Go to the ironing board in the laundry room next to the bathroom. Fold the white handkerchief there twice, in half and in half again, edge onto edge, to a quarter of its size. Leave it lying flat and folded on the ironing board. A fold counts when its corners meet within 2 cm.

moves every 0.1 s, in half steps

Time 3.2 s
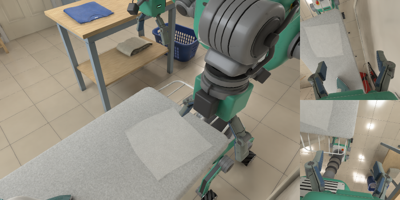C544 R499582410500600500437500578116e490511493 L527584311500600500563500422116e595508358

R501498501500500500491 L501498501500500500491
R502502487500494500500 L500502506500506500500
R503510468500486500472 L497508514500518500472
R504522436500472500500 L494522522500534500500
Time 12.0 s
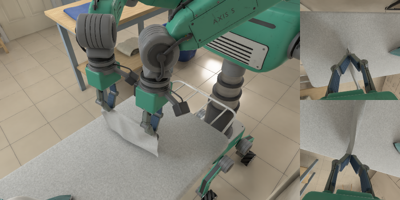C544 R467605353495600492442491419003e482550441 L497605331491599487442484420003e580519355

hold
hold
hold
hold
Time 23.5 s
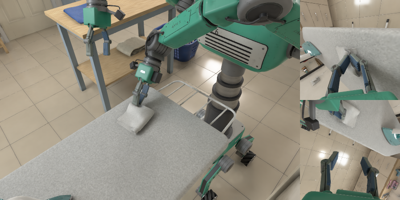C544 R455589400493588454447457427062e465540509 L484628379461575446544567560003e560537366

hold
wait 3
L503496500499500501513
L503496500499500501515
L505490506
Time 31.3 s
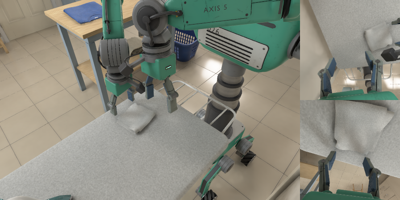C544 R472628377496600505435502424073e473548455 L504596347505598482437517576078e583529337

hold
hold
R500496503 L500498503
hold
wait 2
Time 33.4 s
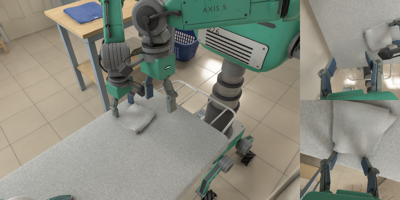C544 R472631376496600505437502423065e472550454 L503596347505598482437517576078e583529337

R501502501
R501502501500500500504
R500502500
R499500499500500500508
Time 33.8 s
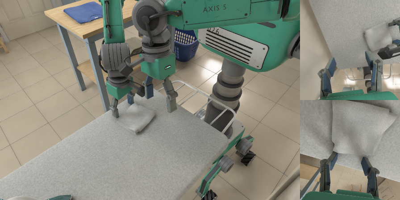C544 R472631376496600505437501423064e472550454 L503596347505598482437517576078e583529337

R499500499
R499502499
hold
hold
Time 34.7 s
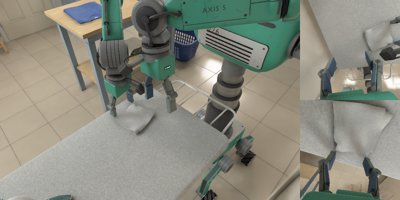C544 R471627376496600505437502423073e473548455 L503596347505598482437517576078e583529337

R493416507
R497414506e507476510
R500428503
R501450501
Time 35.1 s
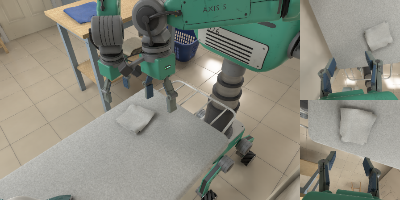C544 R470611377496600505437501423073e474542458 L503596347505598482437517576078e583529337

R501474501
hold
hold
hold
R501486501500500500526 L503492503500500500521
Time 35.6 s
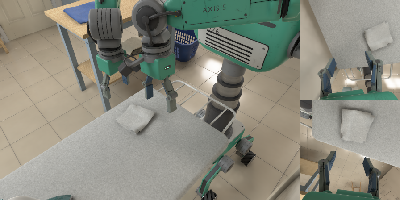C544 R469608377496600505437502423073e475540458 L503596347505598482437517576078e583529337

R501474501500500500540 L503488503500500500538
R503470500500500500540 L501486501
R504476502500500500540 L503488500
R501486501500500500540 L503492500
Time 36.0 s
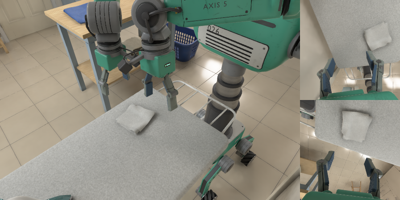C544 R470604377497600505437502423090e476539459 L503594347505598482437517576090e583528337

R501494501500500500526
hold
hold
hold
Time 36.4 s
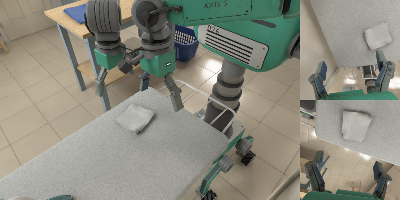C544 R470603377497600505437502423116e476538459 L503594347505598482437517576116e583528337

R501496501
hold
hold
hold
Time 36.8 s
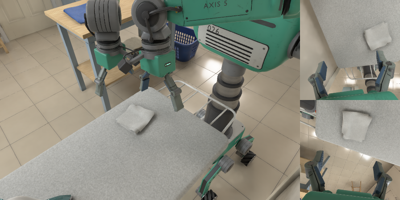C544 R469603377497600505437502423116e476538459 L503594347505598482437517576116e583528337

hold
hold
hold
hold
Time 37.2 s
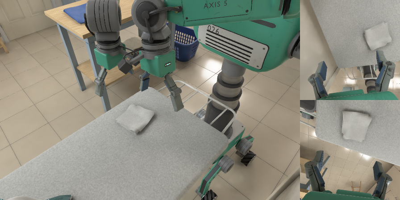C544 R469603377497600505437502423116e476538459 L503594347505598482437517576116e583528337

done
